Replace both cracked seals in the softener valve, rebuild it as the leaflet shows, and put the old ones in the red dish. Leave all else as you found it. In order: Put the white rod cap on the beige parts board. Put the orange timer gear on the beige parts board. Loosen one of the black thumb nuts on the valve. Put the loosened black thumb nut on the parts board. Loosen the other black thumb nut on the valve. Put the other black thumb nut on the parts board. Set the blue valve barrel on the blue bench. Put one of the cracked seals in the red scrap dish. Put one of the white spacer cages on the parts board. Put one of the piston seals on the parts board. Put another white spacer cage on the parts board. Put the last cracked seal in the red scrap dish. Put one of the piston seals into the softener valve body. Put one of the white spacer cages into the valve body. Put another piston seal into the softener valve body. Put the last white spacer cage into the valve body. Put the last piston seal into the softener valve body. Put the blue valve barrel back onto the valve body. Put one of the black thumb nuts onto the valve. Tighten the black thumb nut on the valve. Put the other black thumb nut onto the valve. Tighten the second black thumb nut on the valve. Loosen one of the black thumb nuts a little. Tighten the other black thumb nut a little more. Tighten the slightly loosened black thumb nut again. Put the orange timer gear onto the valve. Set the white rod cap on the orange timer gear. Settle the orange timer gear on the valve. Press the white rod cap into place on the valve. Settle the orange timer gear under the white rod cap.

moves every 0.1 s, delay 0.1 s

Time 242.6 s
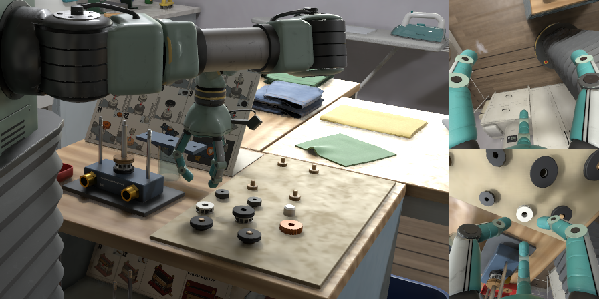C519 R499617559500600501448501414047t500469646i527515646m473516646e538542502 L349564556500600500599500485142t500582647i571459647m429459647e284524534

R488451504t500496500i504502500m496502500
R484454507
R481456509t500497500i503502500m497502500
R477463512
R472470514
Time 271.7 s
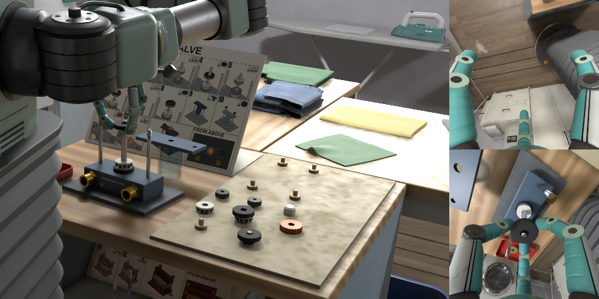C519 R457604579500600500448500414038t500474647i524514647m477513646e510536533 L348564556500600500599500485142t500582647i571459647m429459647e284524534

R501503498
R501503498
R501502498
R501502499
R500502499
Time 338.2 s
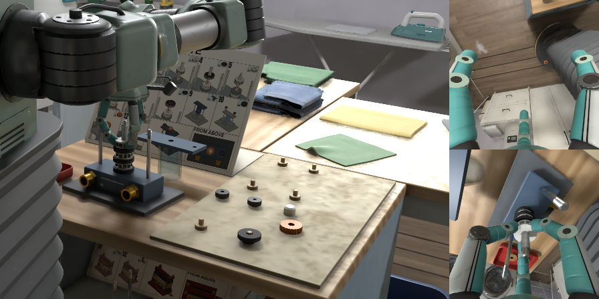C519 R457613579500600499448499414022t500482645i518508645m482509645e509541534 L348564556500600500599500485142t500582647i571459647m429459647e285525534

Rt500499500i501501500m499501500
Rt500497500i502501500m498501500
Rt500495500i504502500m497502500
Rt500487500i510507500m490507500
Rt500487501i513509501m487510501
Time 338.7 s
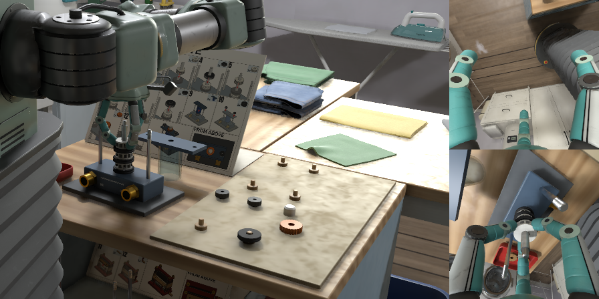C519 R457613579500600499448499414034t500475646i523511646m478511645e509541534 L348564556500600500599500485142t500582647i571459647m429459647e285525534

Ri509507501m487510501
Ri503503501m496503501
Rm501499500
Rt500499500i499500500m503498500
hold
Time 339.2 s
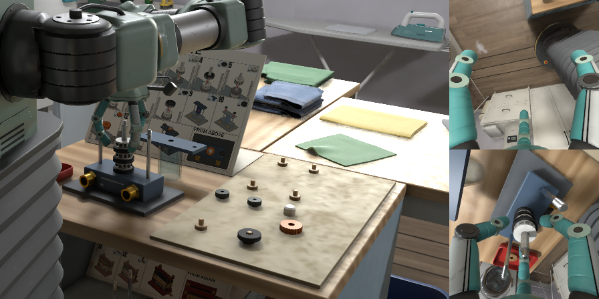C519 R457613579500600499448499414054t500466646i531518647m469517646e509541534 L348564556500600500599500485142t500582647i571459647m429459647e285525534

hold
R500489499i499500500
R500478499
R500464499501500500500
R501457498
R503454496
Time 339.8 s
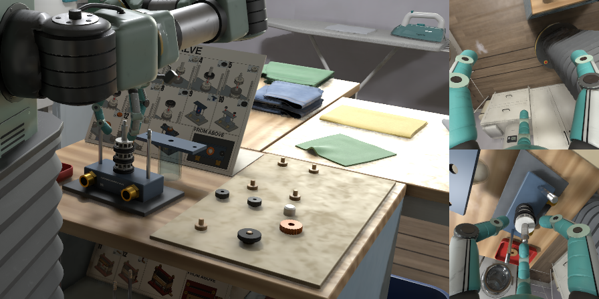C519 R457603579500600500448500414053t500466646i530517647m470517646e510535533 L348564556500600500599500485142t500582647i571459647m429459647e285525534

R507458493
R516469487
R525480481
R533491475
R538497472t500499500i501500500m499501500
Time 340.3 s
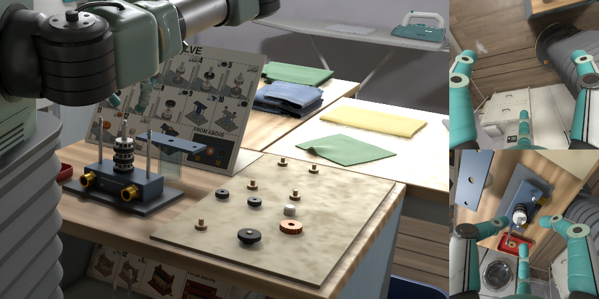C519 R465590574500600500448500415053t500466646i530517647m470517646e517527526 L348564556500600500599500485142t500582647i571459647m429459647e285525534

R541499470
R542499469t500499500
R541500468500500500500
R541500468
R541501468
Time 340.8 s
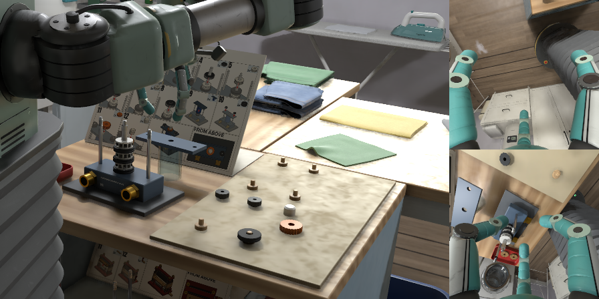C519 R484591561500600500448500414055t500465646i531517647m469518647e532528509 L348564556500600500599500485142t500582647i571459647m429459647e285525534

R542501469500500500500t500499500i501501500
R541502470
R541502470t500499500i501501500m499500500
R539504470
R537506470
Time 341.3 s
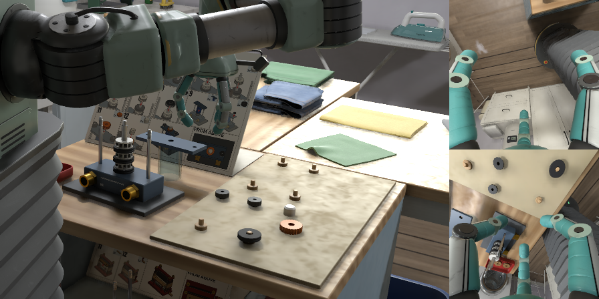C519 R503592549499600500448500414057t500463646i532518647m468518647e543532489 L349564556500600500599500485142t500582647i571459647m429459647e285525534

R532513471
R526520472
R520529473
R516533474
R514536474
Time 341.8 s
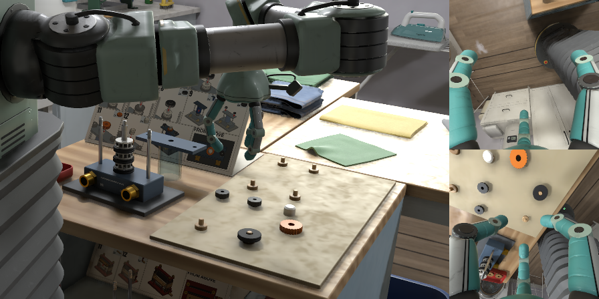C519 R516602537500600500448500414057t500463646i532518647m468518647e548539474 L349564556500600500599500485142t500582647i571459647m429459647e285525534

R513538474
R512540476
R510542479
R507541486
R503537492
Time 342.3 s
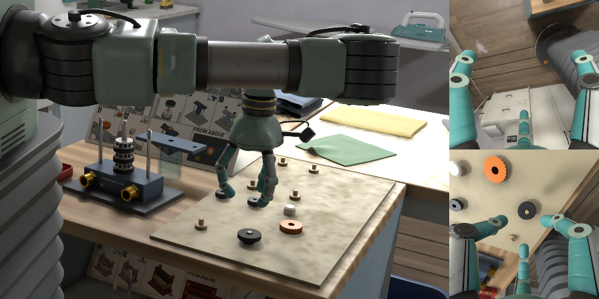C519 R522621528500600500448500414057t500463646i532518647m468518647e549546465 L349564556500600500599500485142t500582647i571459647m429459647e285525534

R501529497
R499521499e500502508
R499511499
hold
hold
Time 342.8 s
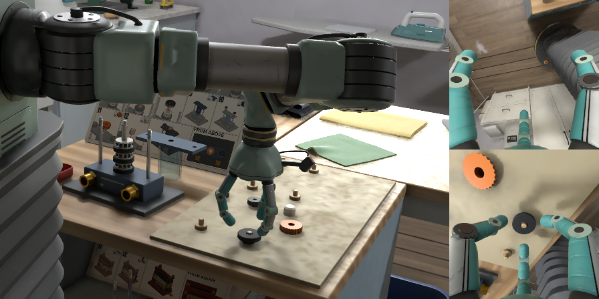C519 R522630527500600500448500414057t500463646i532518647m468518647e549547466 L349564556500600500599500485142t500582647i571459647m429459647e285524534

hold
R499498499
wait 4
R498498500
hold
hold
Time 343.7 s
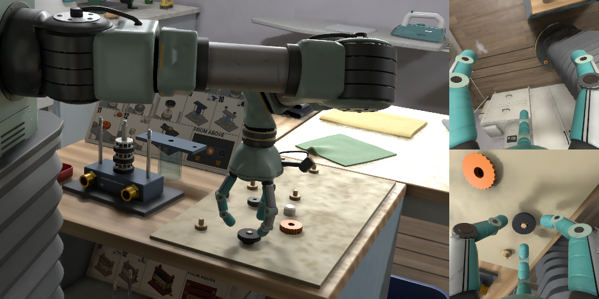C519 R522630527500600500448500414057t500463646i532518647m468518647e549547467 L349564556500600500599500485142t500582647i571459647m429459647e285525534

hold
R499502499
R499506499t500501500i498499500m501500500
R499511499i500499500
R499513499
R499511499
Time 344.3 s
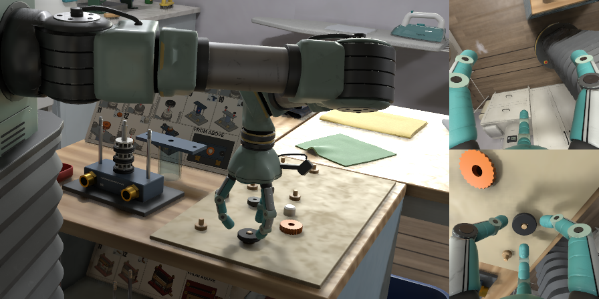C519 R522632528500600500448500414056t500464646i531518647m469518647e549548467 L349564556500600500599500485142t500582647i571459647m429459647e285525534

R499507499i500501500
R499503499
hold
R499499499
hold
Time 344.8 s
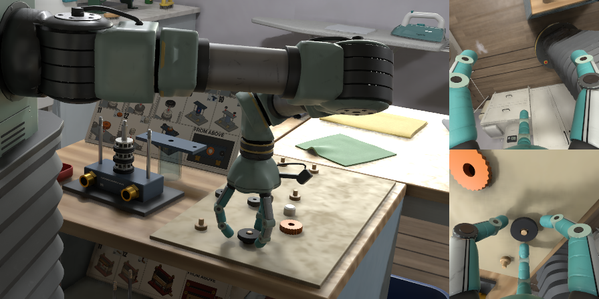C519 R522636527500600500448500414056t500464646i531518647m469518647e549549469 L349564556500600500599500485142t500582647i571459647m429459647e285525534

hold
Rt500505500i496497500m504498500
hold
Rt500505500i495497500m504498500
Rt500505500i495497500m504497500
Rt500505500i495497500m504497500
Rt500505500i495497500m504497500
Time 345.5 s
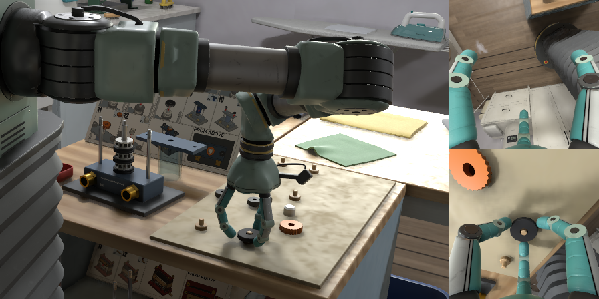C519 R522636527500600500448500414043t500471647i525515647m474515647e549549468 L349564556500600500599500485142t500582647i571459647m429459647e285525534

Rt500499500i500500499m504498500
Rt500502499i497498498m502499499
Rt500507497i491494496m507496497
Rt500510497i488493496m509495496
Ri488493496m510495496
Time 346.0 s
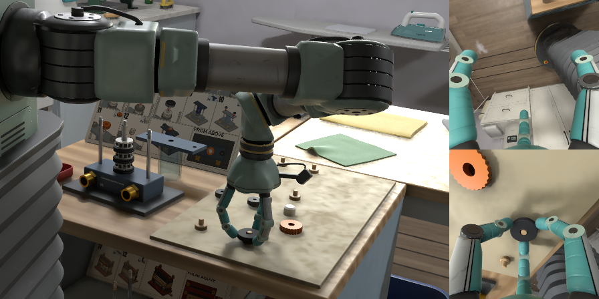C519 R522636527500600500448500414039t500473646i524514646m476513646e549549468 L349564556500600500599500485142t500582647i571459647m429459647e285525534

Rt500510497i487492496m511494496
Rt500508497i490493496m509495496
hold
hold
R499498499m509495497
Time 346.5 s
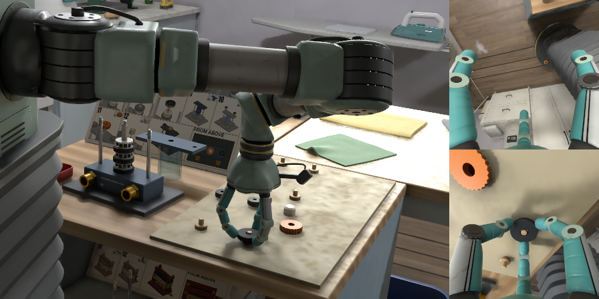C519 R522636527500600500448500414038t500473646i524514647m477513646e549549468 L349564556500600500599500485142t500582647i571459647m429459647e285525534

R499497500
R499495500
R499494500
R499493499
R499492498
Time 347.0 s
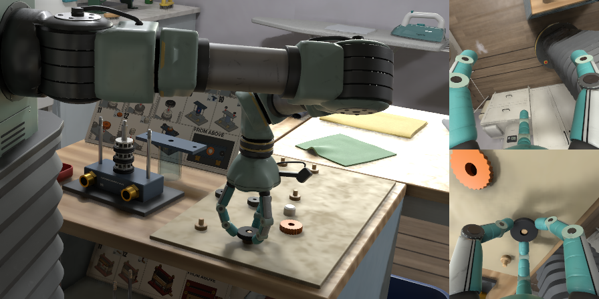C519 R521635528500600500448500414038t500473646i524514647m476513646e549548468 L349564556500600500599500485142t500582647i571459647m429459647e285525534

R499492498
R499493498
R499494499
R499494499
R499494499
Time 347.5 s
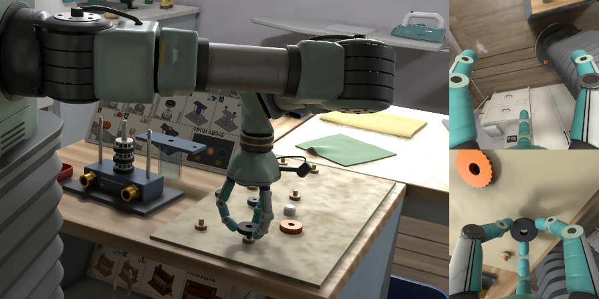C519 R521632527500600500448500414038t500473646i524514647m476513646e549548467 L349564556500600500599500485142t500582647i571459647m429459647e285525534

hold
hold
hold
R500489499
R500478499
